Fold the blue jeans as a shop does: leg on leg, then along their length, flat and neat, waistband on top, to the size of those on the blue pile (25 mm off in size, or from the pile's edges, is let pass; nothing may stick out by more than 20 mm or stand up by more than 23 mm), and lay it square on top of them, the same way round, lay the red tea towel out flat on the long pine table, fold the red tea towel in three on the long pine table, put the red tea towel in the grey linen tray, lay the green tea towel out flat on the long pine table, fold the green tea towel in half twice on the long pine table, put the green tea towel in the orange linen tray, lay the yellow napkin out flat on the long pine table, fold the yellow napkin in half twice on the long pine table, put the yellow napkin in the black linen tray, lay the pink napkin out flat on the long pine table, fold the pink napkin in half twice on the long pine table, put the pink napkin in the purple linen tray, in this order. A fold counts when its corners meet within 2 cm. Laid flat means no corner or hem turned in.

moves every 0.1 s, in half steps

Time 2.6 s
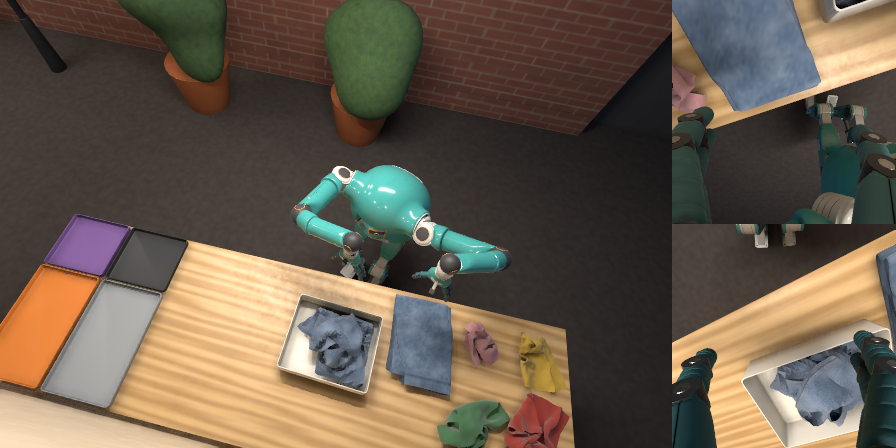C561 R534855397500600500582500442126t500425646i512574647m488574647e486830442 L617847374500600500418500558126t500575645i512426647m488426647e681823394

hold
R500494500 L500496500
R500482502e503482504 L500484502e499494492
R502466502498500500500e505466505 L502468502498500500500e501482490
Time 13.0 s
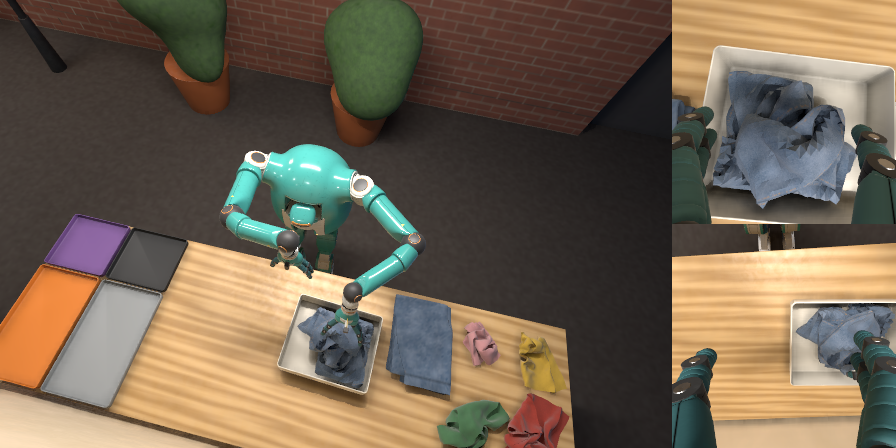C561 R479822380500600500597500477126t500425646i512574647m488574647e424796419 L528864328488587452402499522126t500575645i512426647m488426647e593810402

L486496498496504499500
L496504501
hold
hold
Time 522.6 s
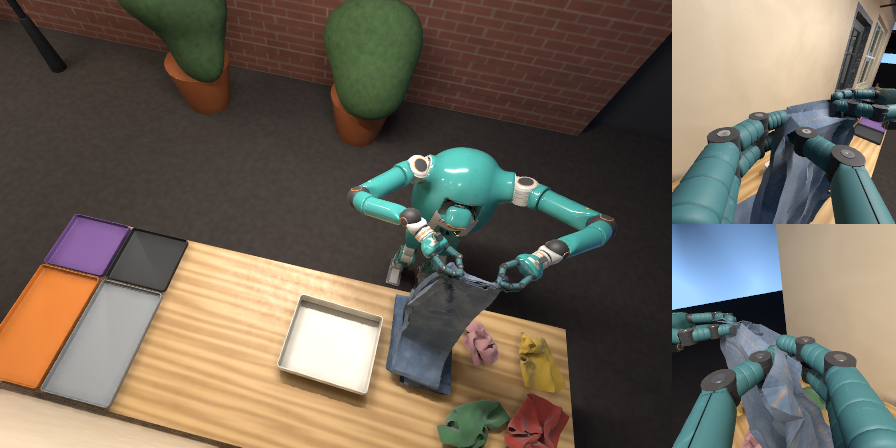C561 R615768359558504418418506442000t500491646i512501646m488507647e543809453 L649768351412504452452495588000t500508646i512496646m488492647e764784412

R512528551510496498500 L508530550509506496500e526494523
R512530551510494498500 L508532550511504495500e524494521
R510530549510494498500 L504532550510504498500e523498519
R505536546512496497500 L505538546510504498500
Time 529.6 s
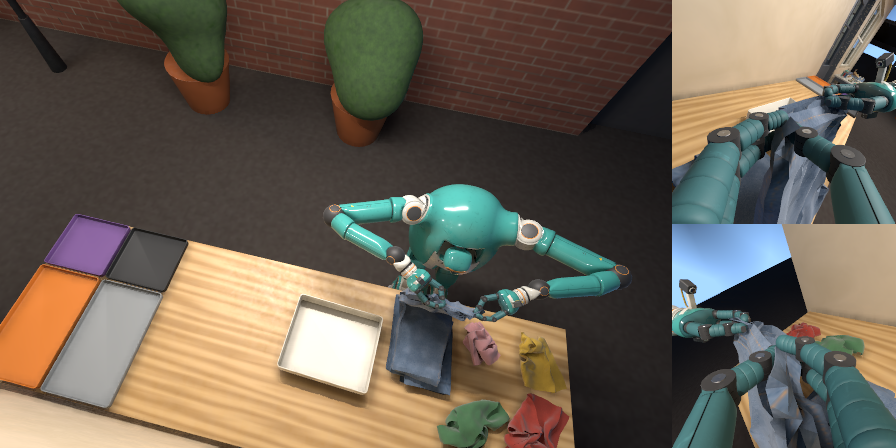C561 R614818348569520431428531437000t500491646i512501646m488507647e519820437 L648819340408521468463469587000t500508646i512496646m488492647e776803371

hold
hold
hold
hold
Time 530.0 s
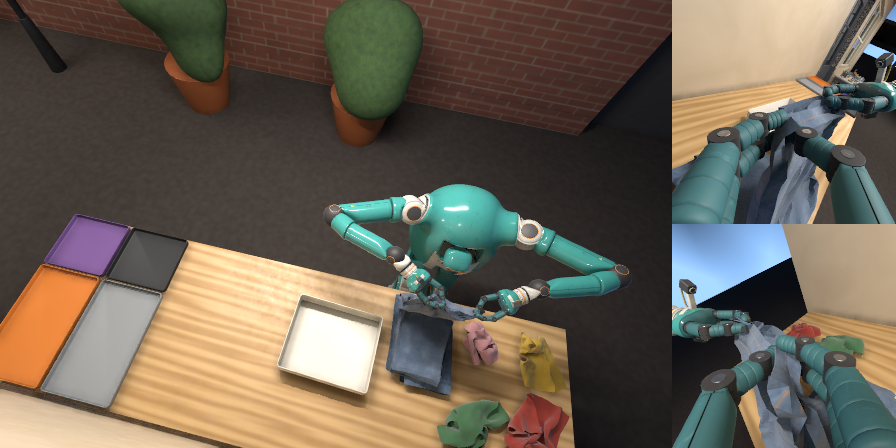C561 R614818348569520431428531437000t500491646i512501646m488507647e519820437 L648819340408521468463469587000t500508646i512496646m488492647e776803371

hold
hold
hold
hold
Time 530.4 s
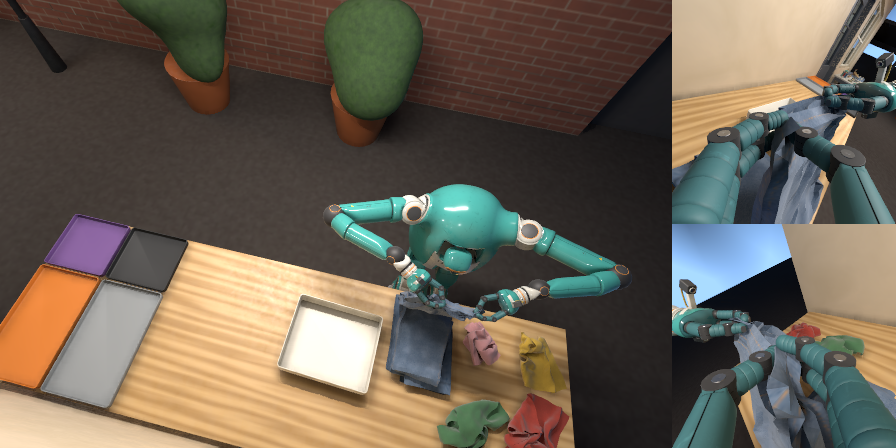C561 R614818348569520431428531437000t500491646i512501646m488507647e519820437 L648819340408521468463469587000t500508646i512496646m488492647e776803371

hold
hold
hold
hold
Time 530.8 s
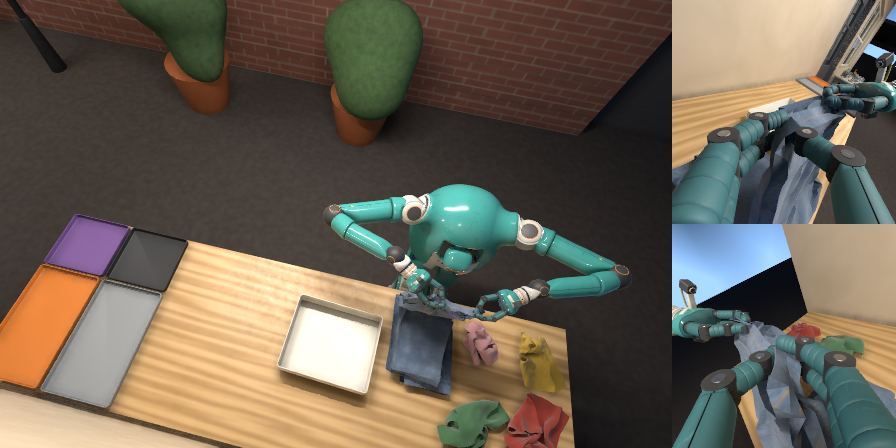C561 R614818348569520431428531437000t500491646i512501646m488507647e519820437 L648819340408521468463469587000t500508646i512496646m488492647e776803371

hold
hold
hold
hold
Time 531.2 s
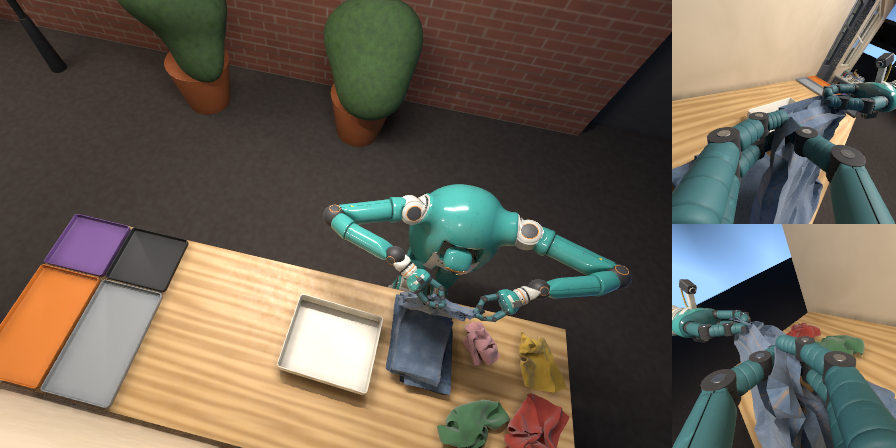C561 R614818348569520431428531437000t500491646i512501646m488507647e519820437 L648819340408521468463469587000t500508646i512496646m488492647e776803371

hold
hold
R500504498 L499504496502500500500
R499508494504500499500 L498510492504500499500
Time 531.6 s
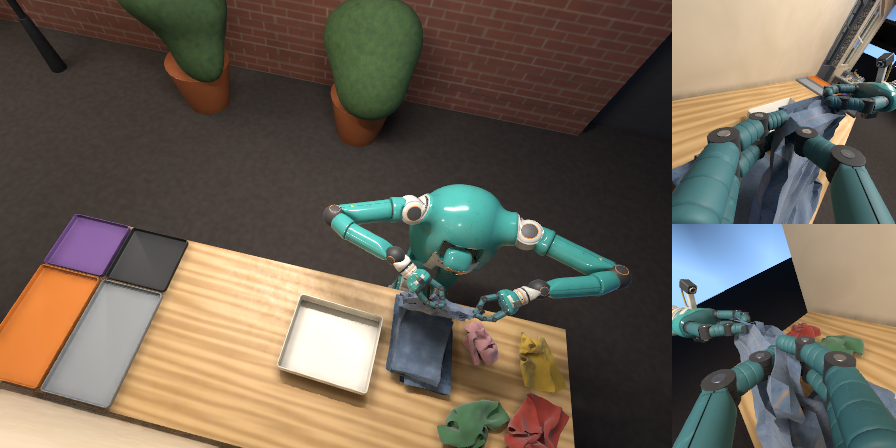C561 R614818348569520431428531437000t500491646i512501646m488507647e519820437 L648819339408521468463468587000t500508646i512496646m488492647e776803371

R497516486506502499500 L497516488506500499500
R497522480508502498500 L498522482507498496500
R494530475512502499500 L497528478509498496500
R492532473512502499500 L495530477511498495500
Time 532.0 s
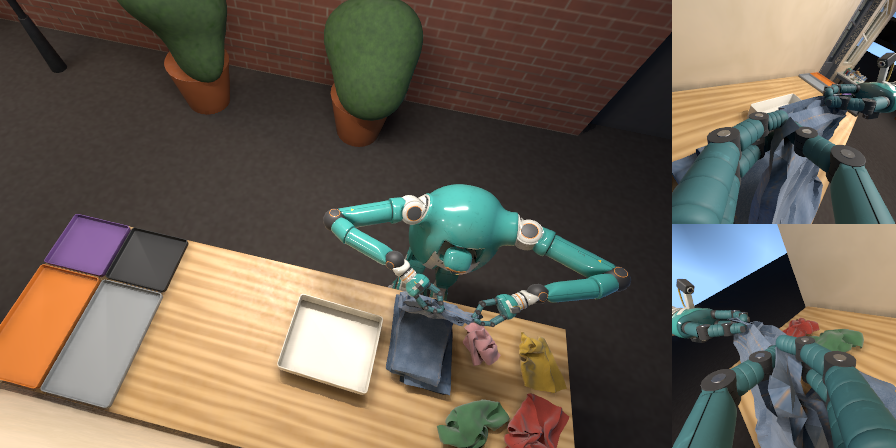C561 R614823344568524431428535440000t500491646i512501646m488507647e519823433 L647824336408525469461465585000t500508646i512496646m488492647e774804369

R494534473512502499500 L494532475511498495500
R493536471514504499500 L494532473511496495500
R495536470514504497500 L493532471511496495500
R495536470512502497500 L493534471512498497500
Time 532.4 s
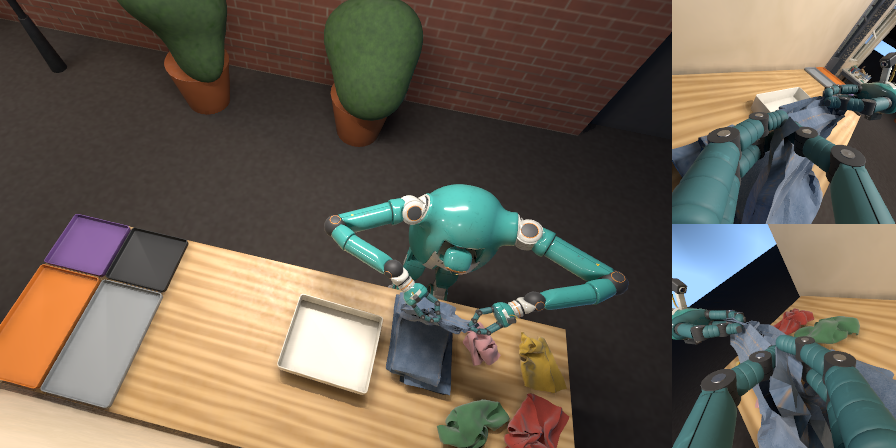C561 R612831337567530432427542446000t500492646i512501646m488507648e521828429 L646831330410531469458459581000t500508646i512496646m488492647e771805365

R494538473512502499500 L491534471512498497500
R494540473514504499500 L491536471513498495500
R494538473514504499500 L491534471513498495500e476486483
R494536473512502499500 L493534471511498495500e476484485
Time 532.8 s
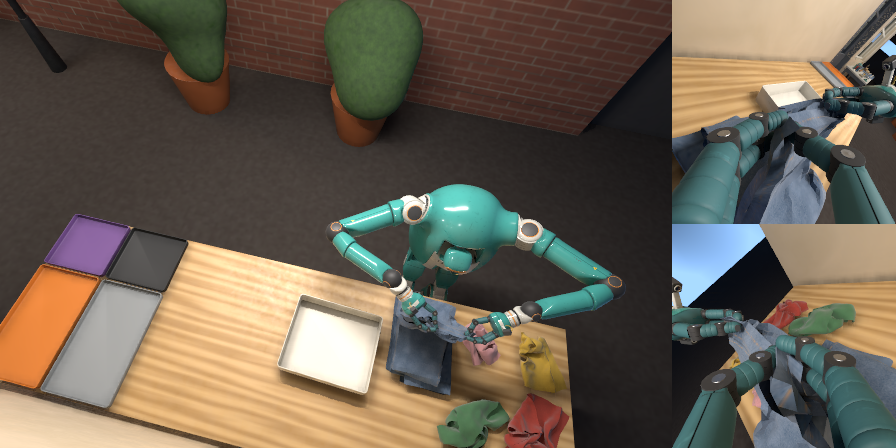C561 R611840331566536434427547451000t500492646i512501646m488507648e522832424 L644839324411536471456452576000t500508646i512496646m488492647e766804361

R494534473512502499500 L493534471511498495500e476484483
R494538473514502499500 L493536471513496495500e471482482
R493536471516502498500 L492538473513498495500e465468483
R493530471514502499500 L492534473513498495500e452442487
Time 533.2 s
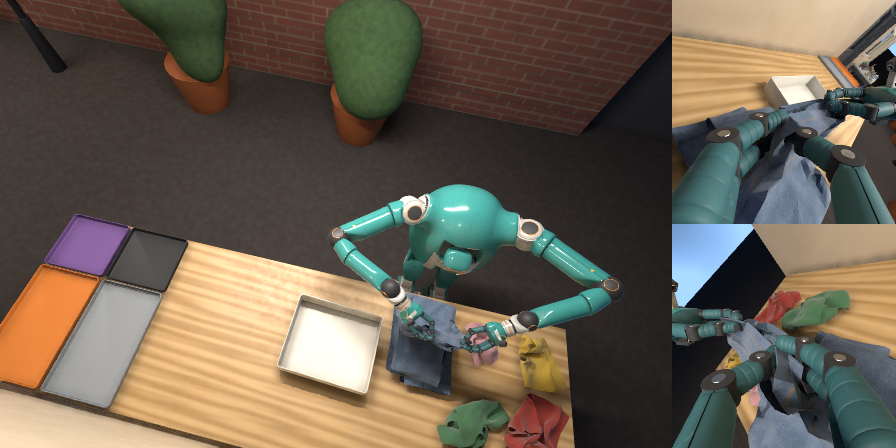C561 R610848325566542438426553457000t500492646i512501646m488507648e525835419 L642847317413541474453447571000t500508646i512496646m488492647e760799357

R492534473514502499500 L494536473513498495500
R489536472514504499500 L496534472513498493500
R491536471514504499500 L497536470515496492500
R494538473516502498500 L497540470515496492500
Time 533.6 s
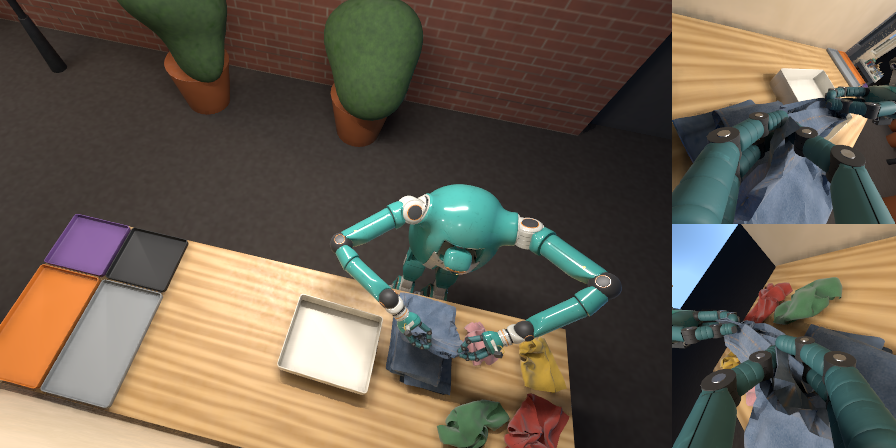C561 R608855319565547441426558464000t500492646i512500646m488507648e527839414 L641855311415547477450442565000t500507646i512496646m488492647e745784355

R496538472516502498500 L496542472515498492500e443490483
R497536472515502501500 L494540473513498493500e447498484
R496536474515502501500 L494540473513498493500e449502483
R494534475514502499500 L494536473513498495500e453508484
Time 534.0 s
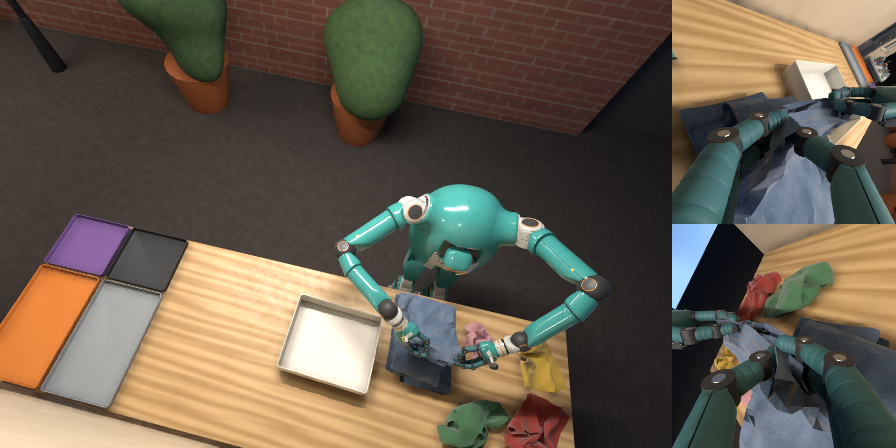C561 R607864313565553446426561472000t500492646i512500646m488507648e531841408 L640863305418554481446439558000t500507646i512496646m488492647e732783351

R494540475516502498500 L494540475515496494500e457514483
R494536473514502499500 L495534477515496494500e462516486
R495540477516502500500 L495538479515498492500e460520487
R495534477518502500500 L493534477515498492500e458520487
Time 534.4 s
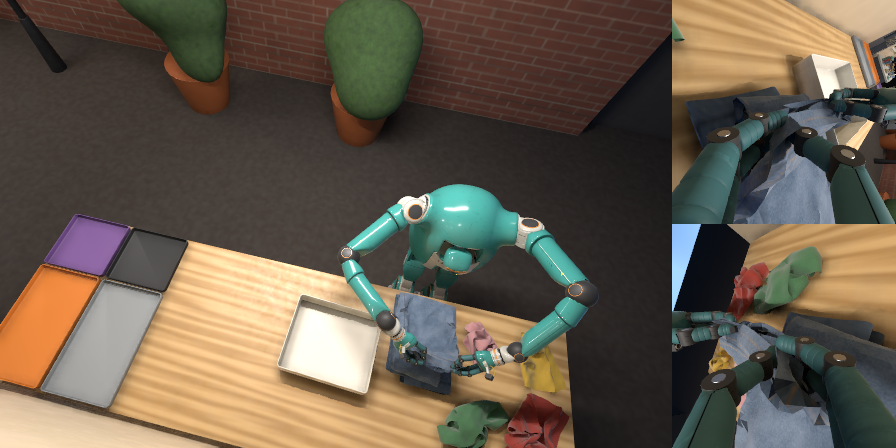C561 R606872308565559452427565480000t500492646i512500646m488507648e536844403 L639872300421559486443435550000t500507646i512496646m488492647e723786348

R496536476518502500500 L495538477517498492500e458524485
R496540476518502500500 L495542477517498492500e459532485
R496532474518502500500 L494534475517498494500e458532487
R496530474518502500500 L494530475517498494500e458532489
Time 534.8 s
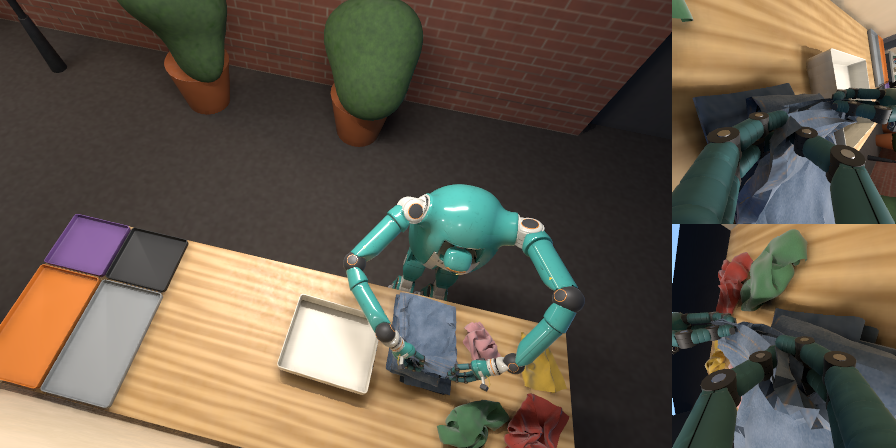C561 R605880302565565460427567490000t500492646i512500646m488507648e542845396 L637880295424564493439432541000t500507646i512496646m488492647e714792345

R498534482516502498500 L493534481515498492500e468538487
R498526484514502499500 L493526481511498495500
R497514488510502500500 L497516486507498496500
R498514492506502501500 L501516494505500497500
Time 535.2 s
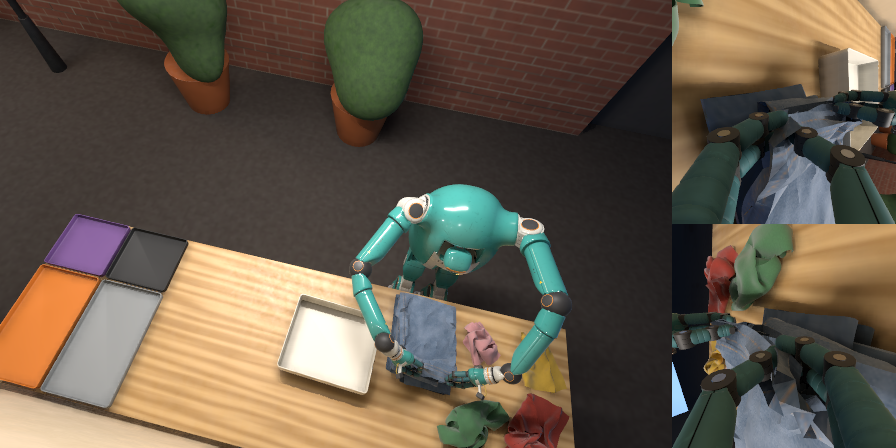C561 R605886299565568466427569498000t500492646i512500646m488507648e547846391 L637886291427568498435432534000t500507646i512496646m488492647e708799343

R497508497 L501506498504500499500
R498502499
hold
R500500500
hold
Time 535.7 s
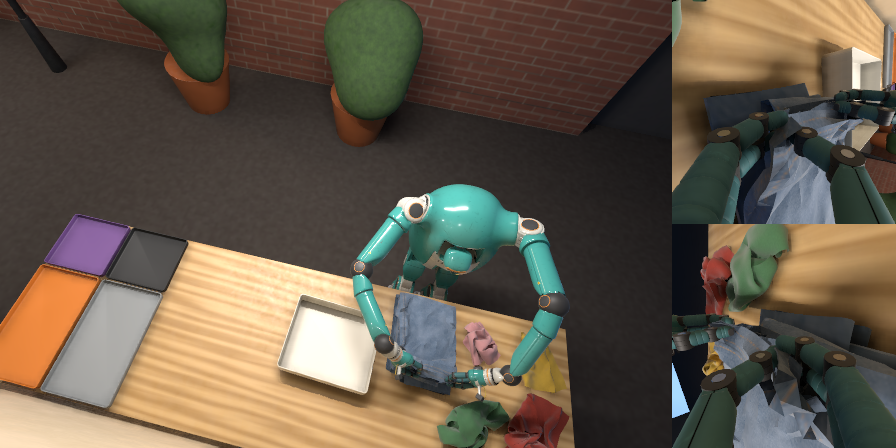C561 R604887298565568467427569499000t500492646i512500646m488507648e548846390 L637887291427568499435431533000t500507646i512496646m488492647e707800343

hold
hold
L500498502
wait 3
R499504496502500500500 L500502498
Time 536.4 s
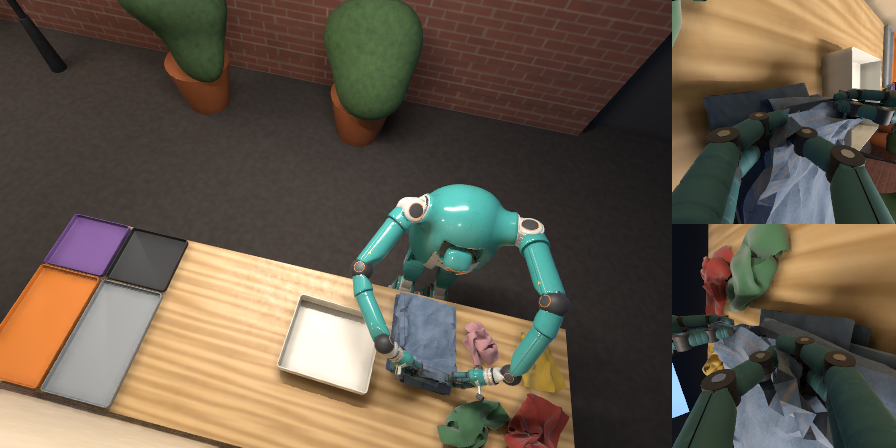C561 R604887298565568467427569499000t500492646i512500646m488507648e548846390 L637887291427568499435431533000t500507646i512496646m488492647e708800343

R498506492 L499504496502500500500
R497510488504500499500 L498510492504500499500
R497512486504500499500 L497512488504500499500
R496512484504500499500 L495514487504500499500
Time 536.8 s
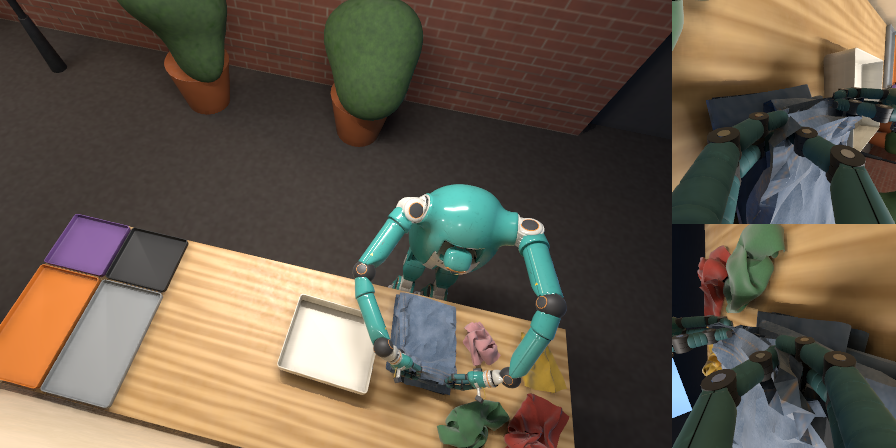C561 R604889296565569468428569501000t500492646i512500646m488507648e551847388 L637888290427569501435431531000t500507646i512496646m488492647e706803342

R496512484504500499500 L495512487504500499500
R494512485506500499500 L497514488506500499500e495532495
R495512487506500499500 L497516488506500499500e497534497
R495512487504500499500 L499516488504500499500
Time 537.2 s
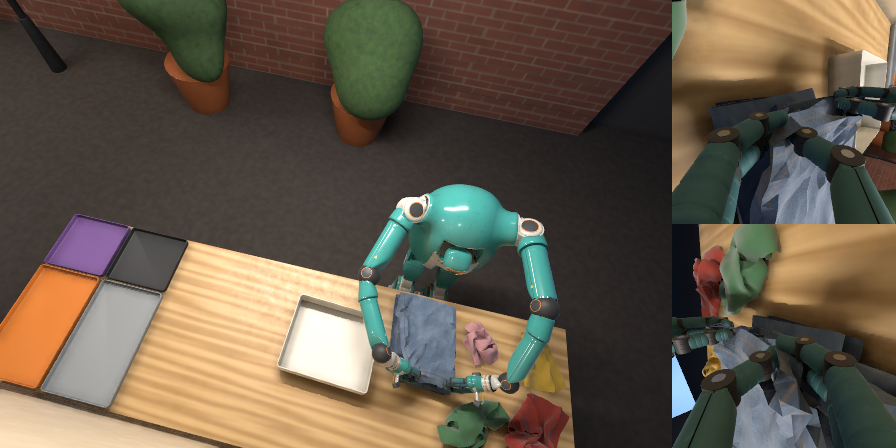C561 R603892293566569471429570503000t500492646i512500646m488508648e556846384 L636892287428569504434430529000t500507646i512496646m488492647e704810341

R495514487504500501500 L499512488504500499500
R494514485504500501500 L499514488504500499500
R497512486504500499500 L500514490504500499500
R498510490504502499500 L500512492504500499500
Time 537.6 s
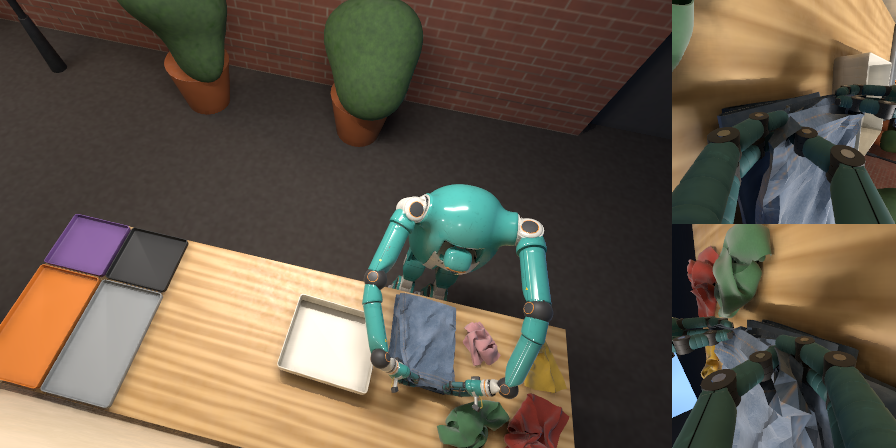C561 R602895290567570474429570505000t500492646i512500646m488508648e562846380 L636895284429570506434430527000t500507646i512496646m488492647e701816341

R498506492 L499508494
hold
hold
hold
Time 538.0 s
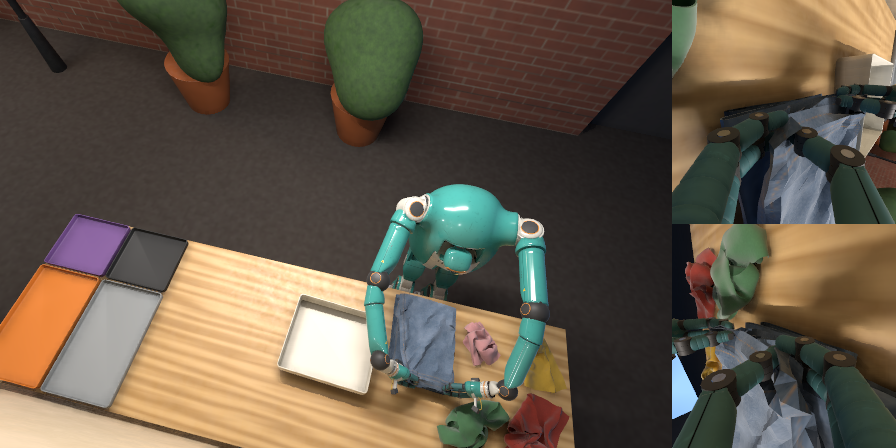C561 R602896289566570474429570507000t500492646i512500646m488508648e564845379 L636896284429570506434430526000t500507646i512496646m488492647e700819341

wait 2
Rt500524486i500486492m500480489 Lt500476485i500516491m500520490
Rt500508494i500502497m500495495 Lt500493494i500501497m500505496
Rt500488499i500519501m500512499 Lt500513499i500484500m500488499
Rt500480500i500523501m500518499 Lt500520500i500479501m500482500
Rt500478501i500526502m500519500 Lt500522501i500477501m500481500
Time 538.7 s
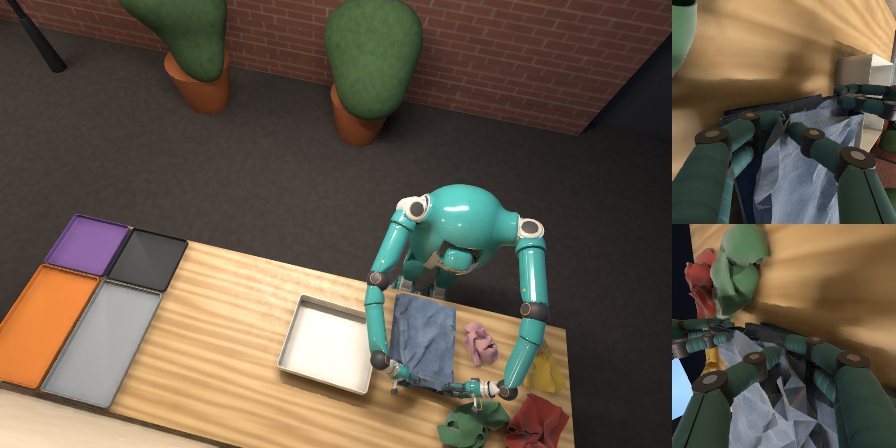C561 R602896289566570474429570507014t500483645i512514646m488516647e564845379 L636896284429570506434430526016t500517645i512485646m488483647e700819341

R500500500t500487501i500515501m500512500 Lt500512501i500487501m500488500
Rt500496500i500506500m500504500 Lt500504500i500496500m500496500
Rt500501500 Lt500499500
Ri500499500 Lm500501500
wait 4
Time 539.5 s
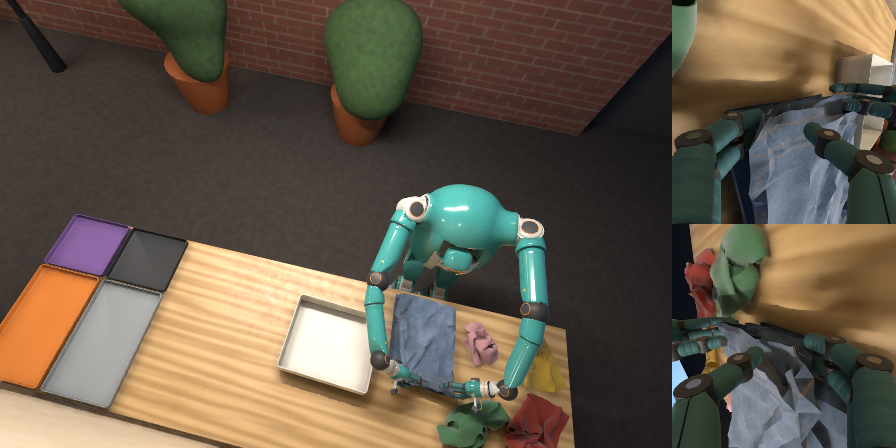C561 R602896289566570474429570507037t500472646i512527647m488527647e564845379 L636896284429570506434430526038t500528646i512473647m488473647e700819341

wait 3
R494498501 L504500499m500501500
R488498503 L508500498
R481498505 L514500497
R475498506 L518500496
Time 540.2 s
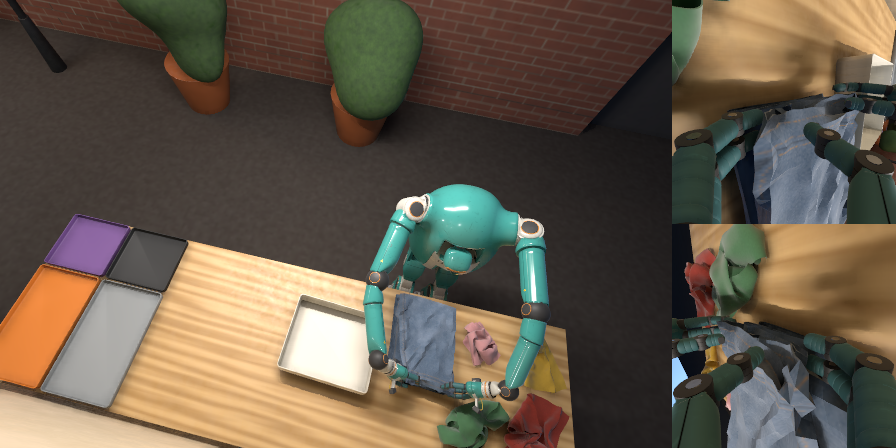C561 R599895290566570474429570507037t500472646i512527647m488527647e563845379 L637896283429570506434430526038t500528646i512473647m488473647e701819341

R473496506 L521500493
R475496508 L521500493
R473496508 L519500495
R473496508 L519498495
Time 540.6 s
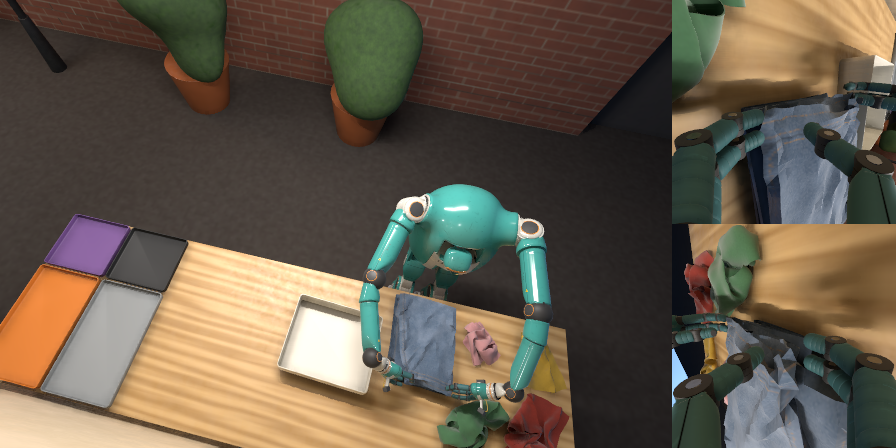C561 R593894291566570474429570507037t500472646i512527647m488527647e560845381 L641896282429570506434430526038t500528646i512473647m488473647e704819341

R475496506 L519498495
R477496505 L519498495
R482496504 L516500496
R488498503 L510500498
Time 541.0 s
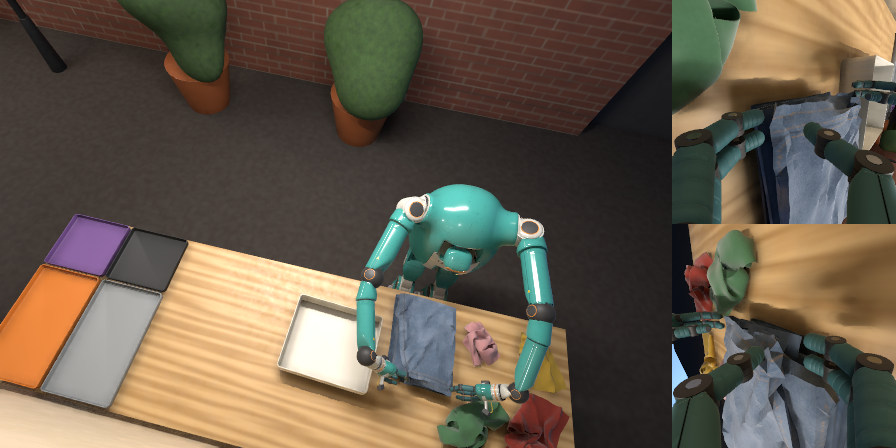C561 R589894293566570474429570507037t500472646i512527647m488527647e558844382 L645895281429570506434430526038t500528646i512473647m488473647e706819341

R494500501
hold
hold
R497488503499500502500 L502498500
